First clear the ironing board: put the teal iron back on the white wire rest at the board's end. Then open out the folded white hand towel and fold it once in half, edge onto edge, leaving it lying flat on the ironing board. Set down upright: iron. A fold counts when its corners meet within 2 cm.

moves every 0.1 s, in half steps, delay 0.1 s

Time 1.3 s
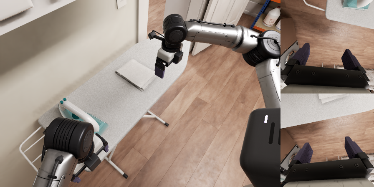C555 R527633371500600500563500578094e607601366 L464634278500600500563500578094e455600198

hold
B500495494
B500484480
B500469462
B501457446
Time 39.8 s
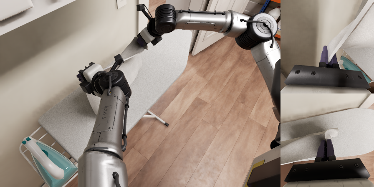C555 R499627405455581536563500578004e602595381 L448617347428540558531592475003e488583239

R435534550510500513500 L433514555504500505500e495548557
R437536549510500513500 L434514552504500505500e503546558
R449538541509498511500 L447518542e503542549
R465540529509498509500 L464522527503500505500e501534535
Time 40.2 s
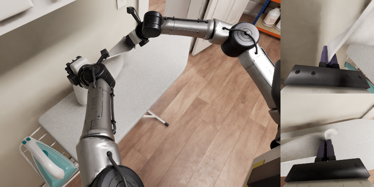C555 R486634415448575542563500578004e591603379 L434620358427536558528593477003e486594250

R493540508503500503500 L494528505e495516504
R519544489497500495500 L519536485e488502479
R538538473494500492500 L539538465e484490461
R546536466492500493500 L550538460
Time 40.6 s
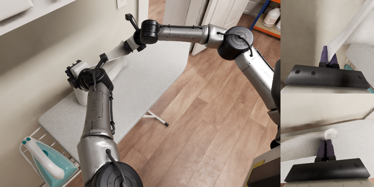C555 R485643415448574542563500578004e589607380 L434627358427534559526594478003e485598253

R548532465494500492500 L551536457
R549530467493498490500 L550536460
R548530465494500487500 L550538460503502501500
R549532464497500484500e528488509 L551542459e488502470
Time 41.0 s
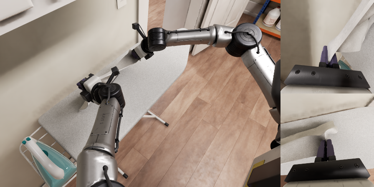C555 R495650408452579538563500578004e597606384 L445635349427534559526594478003e482597244

R552536461499500483500e525488506 L552548456502500504500
R554538460498500481500e525490506 L554550455503500505500
R555540461498500481500e520494506 L556554454504500505500
R552538461500500480500 L556556454504500505500
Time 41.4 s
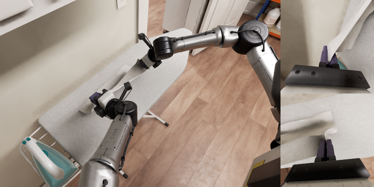C555 R506657400462585537563494578004e603605386 L456645340426531560524595480003e479598239

R550540461500502480500 L552560456504500505500
R550542461498502481500 L551562457505500506500
R548544465499502483500 L548564460506500508500
R543546469499502483500e500500500 L547564463507500510500e480564505
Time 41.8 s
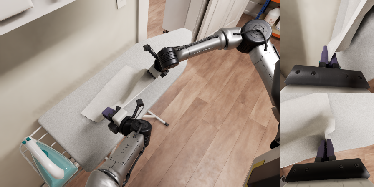C555 R516666392474589537562487577004e606604387 L467657331425526561520597483003e476604236

R538544472498502481500 L542564467507500510500e481572507
R534542473498502481500 L537564470509500509500e489562514
R529540478500502485500 L530560475508500507500e493558514
R525538482499502489500 L528558479505500506500e493572508
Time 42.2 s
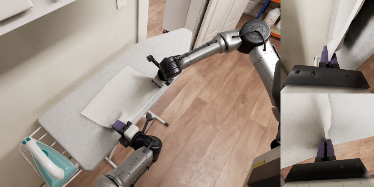C555 R524675386485592536561480576004e606605387 L476670324424518562514598489003e473616238

R519534485499502489500 L524556480505500506500e494572505
R517534485499502489500 L522556481505500506500e495574503
R516534486499502489500e491502500 L521554484506500508500e496578500
R516530488500502491500e489510501 L517550485505500506500e497576495
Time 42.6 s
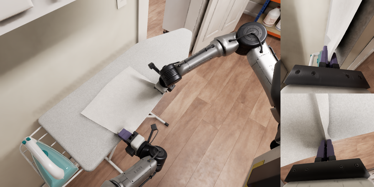C555 R528682383492593536561476575004e604607387 L481682320423512562510599492003e471631239

R512520492499502494500e494512501 L513534490e500550496
L505512496501500502500
R498500501
hold
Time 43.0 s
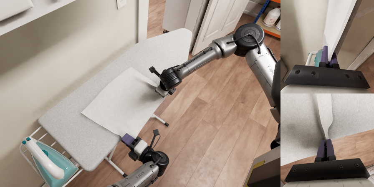C555 R530685381496593535561474575004e603609387 L483688318423509563507600494003e471641238

hold
hold
R499498498513500490500e480504494 L502506499
R497496497525500482500e461508487 L501510497503500501500
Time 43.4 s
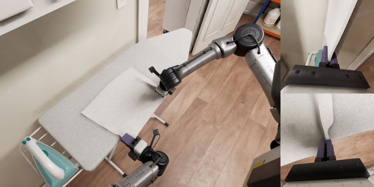C555 R530685381496593535561474575004e603609387 L483688318423509563507600494003e471641238

R495498494529500478500 L502514495e500520496
R497498495528500479540 L502514495502500499540e499528489
R498496496517500485500 L504510498500500500540
R500498500 L502504499500500500540
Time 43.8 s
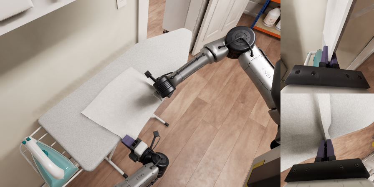C555 R529685380509584553555451568006e594609383 L483690318423509563507600495005e471645237

R501500502502500499500 L501498502501500502538
hold
L500500500500500500500
hold
